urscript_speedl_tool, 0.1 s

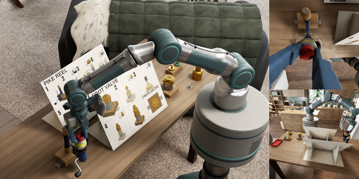R -176 1204 1088, 6 100 5, 83 -8 55, 34. Base. Camera 1410, 2 66 75, 100 -3 0

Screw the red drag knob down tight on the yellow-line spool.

speedl(in_tool([-0.039, -0.006, 0.004, 0.02, -0.20, 2.27]), a=5)
rq_move(182)
set_base([0.000, 0.000, 0.00])
